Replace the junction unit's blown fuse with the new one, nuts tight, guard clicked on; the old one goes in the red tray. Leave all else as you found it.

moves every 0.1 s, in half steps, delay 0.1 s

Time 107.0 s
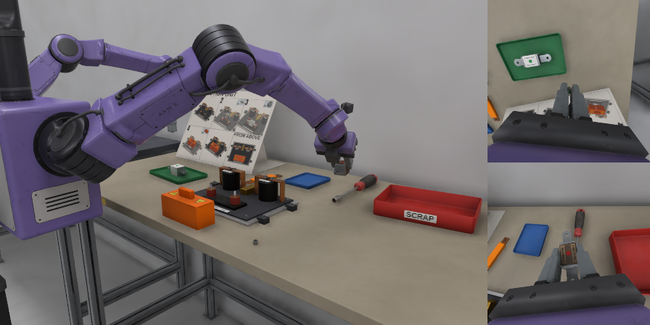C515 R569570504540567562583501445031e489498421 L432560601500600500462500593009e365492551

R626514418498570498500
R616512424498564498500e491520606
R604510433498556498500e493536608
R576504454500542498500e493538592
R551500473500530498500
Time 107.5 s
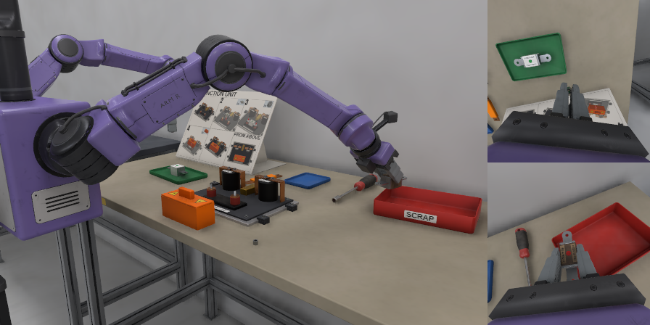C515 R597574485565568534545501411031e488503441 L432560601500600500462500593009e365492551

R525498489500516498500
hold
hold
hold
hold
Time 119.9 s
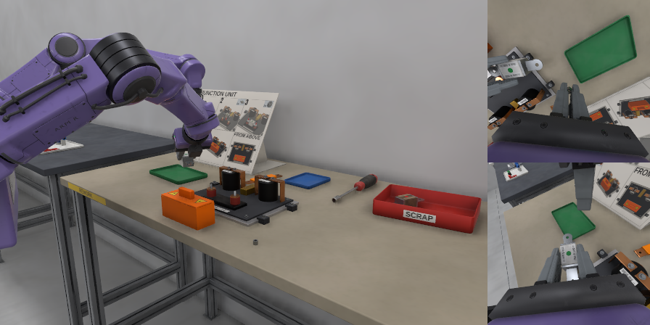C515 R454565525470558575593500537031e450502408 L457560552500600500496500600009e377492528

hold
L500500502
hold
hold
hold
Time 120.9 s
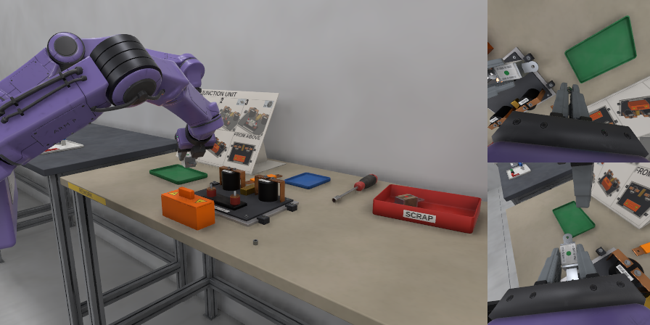C515 R458565521465558573590500543031e453504405 L457560552500600500496500600009e377492528

R578500418500464500500
R585504412500462500500
R583506412500462500500
R570518423500468500500
R555528441500474500500
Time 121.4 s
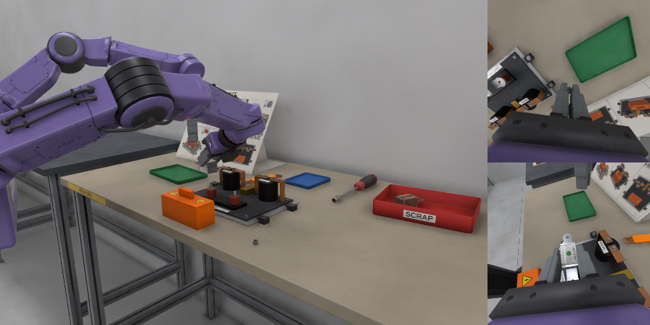C515 R475565503447558562576500565031e458515402 L457560552500600500496500600009e377492528

R534540464500484500500
R519542481500490500500
R506538492
R502526496
R498514498
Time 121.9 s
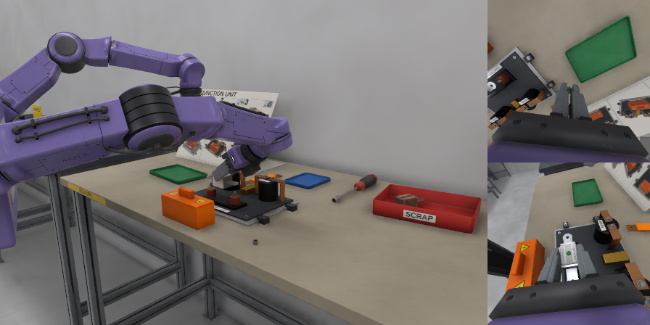C515 R481574496441558556569500572031e460522404 L457560552500600500496500600009e377492528

hold
hold
R500498500
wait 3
R500502500
R500504500
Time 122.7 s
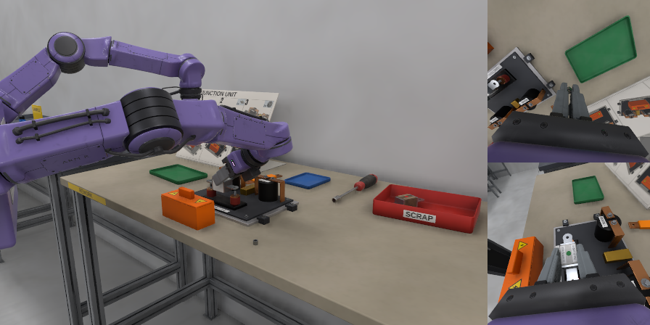C515 R481575496441558556569500572031e460523404 L457560552500600500496500600009e377492528

R500510500
R500516500
R500520498
R500520498
R500514500
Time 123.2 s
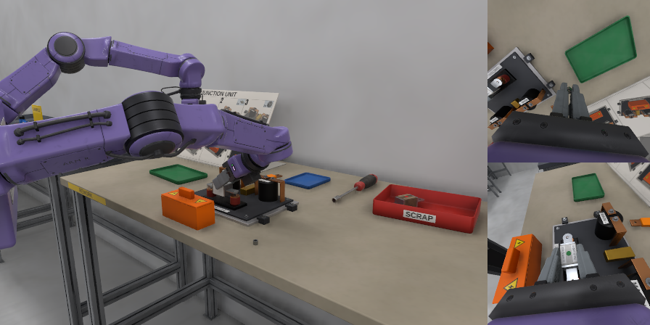C515 R481578496441558556569500572031e460524404 L457560552500600500496500600009e377492528

R500510500
hold
hold
hold
R500502500500500500523 L505502490
R500500500 L509504476
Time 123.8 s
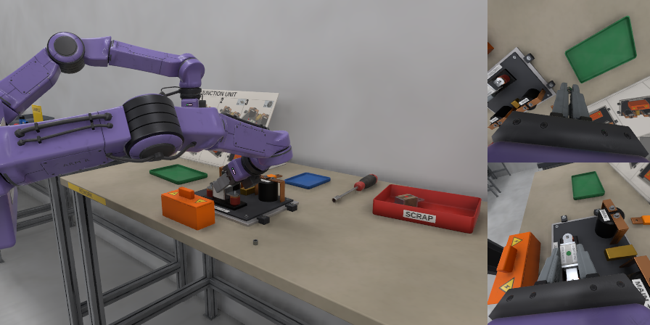C515 R482580496441558556569500572031e460525405 L457560552500600500496500600009e377492528

R500492498 L517510451
R504480494 L524514431
R513462487500504500500 L531518409
R523446479500510500500 L535520396
R544434464500522500500 L540522388
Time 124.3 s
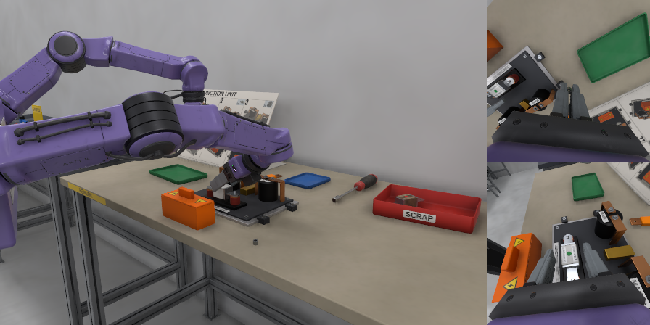C515 R483576495442558557570500571054e460522402 L461563539500600500496500600009e381492522

R565430447500534500500 L540522386
R588432428500546500500e503456408 L540522386
R602436417502556502500 L540524390
R613440410502562502500 L535528398
R615440408502564500500 L530534413498502500500
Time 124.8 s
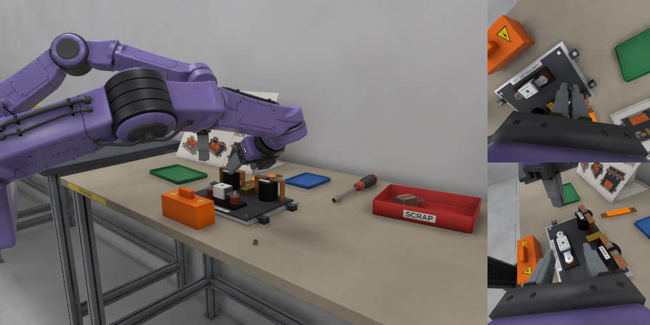C515 R499561482462558572589500547054e460512383 L470568515500600500496500600009e389495512

R615440408500564500500 L521538437
R613442410500564500500 L512540461
R605446413500560500500 L507534482
R594452423500554500500 L502526494
R571464440500540498500
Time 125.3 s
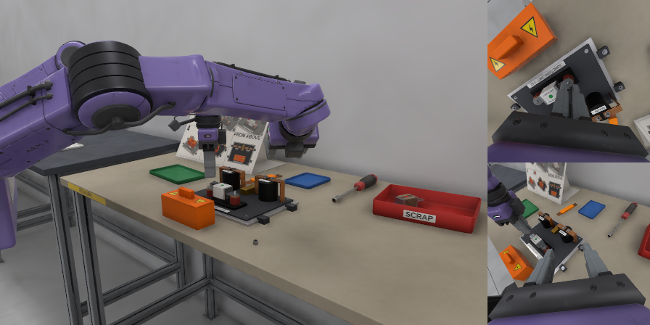C515 R524549462499557582600500501054e455505369 L474576503500600500496500600009e393500508

R548474460498528498500
R525488479
R510494493498506500500
R502500498500502500500
hold
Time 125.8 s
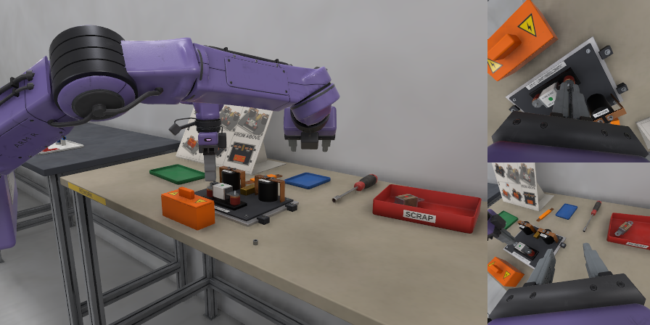C515 R532545454513557581599500484054e453502367 L474577503500600500496500600009e393500509

hold
hold
L500502500
L500506500
L500510500e502500492
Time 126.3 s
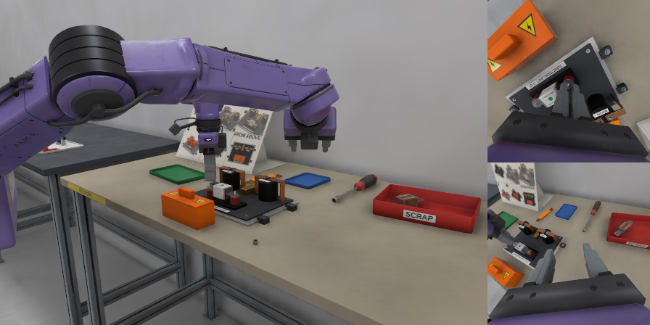C515 R532545454513557581599500484054e453502367 L474578503500600500496500600009e393500509

L500514500502500500500e502500492
L500512500
L498512500
L498508502
L500506502
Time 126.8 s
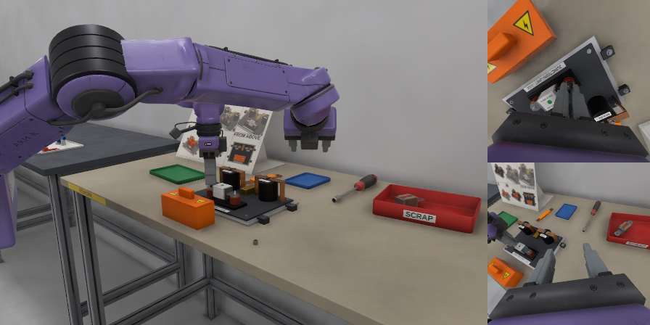C515 R532545454513557581599500484054e453502367 L474580504500600501496499600009e394500508

L500502500
R500498500
hold
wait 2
L500502500500548500500
L500500500500596500500
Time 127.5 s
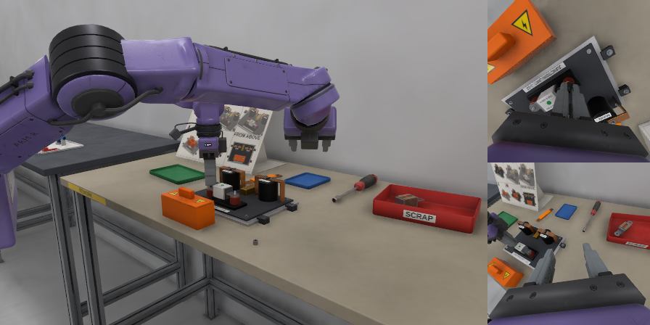C515 R532545454513557581599500484054e453502367 L474580504500600500497500600009e394501508

L500500500500634500500
L500500500498642500500
L500500500500644500500
L500500500500644500500e499508516
L500500500500644500500
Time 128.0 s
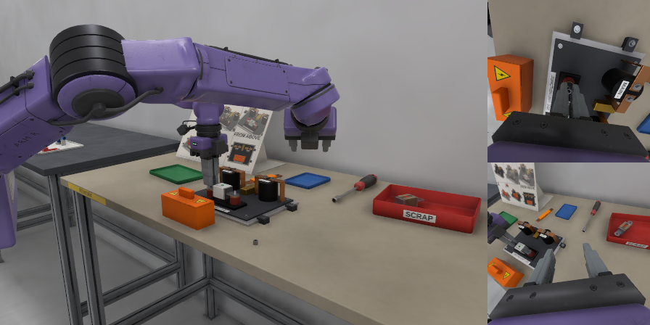C515 R532545454513557581599500484054e453502367 L474581504500600500588500548009e394503513

L500500500500642500500
L500500500500642500500
L500500500500644500500
L500500500498644500500
L500500500498644500500
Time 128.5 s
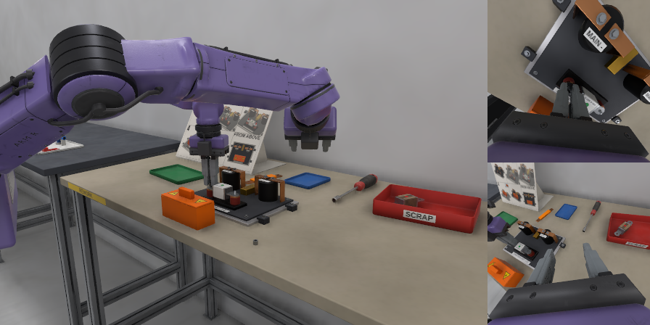C515 R532545454513557581599500484054e453502367 L474581504500600500583500445009e394505517

L500500500498642500500e500506506
L500500500500642500500
L500500500500644500500
L500500500500644498500
L500500500498644500500
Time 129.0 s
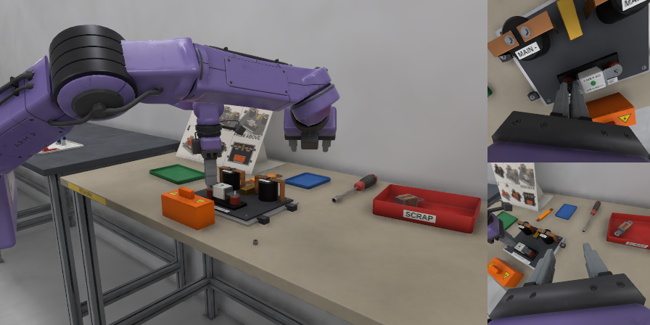C515 R532545454513557581599500484054e453502367 L474581504500600500501500400009e394507519

L498500500498644500500
L498500500500644500500
L498500500500642500500
L500500500500642500500
L500500500498642500500e502504502
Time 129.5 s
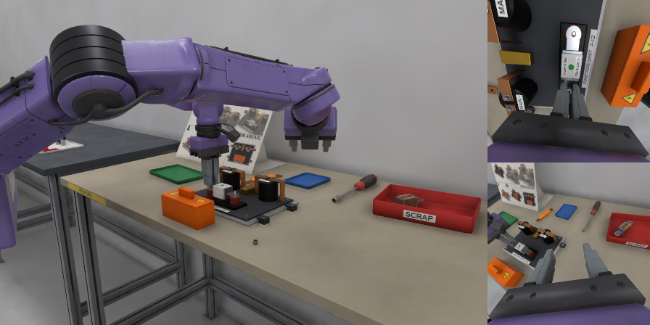C515 R532545454513557581599500484054e453502367 L474581504500600500412500453009e393509521

L500500500498644500500
L500500500500636500500
L500500500500596500500
hold
L500500500500514500500
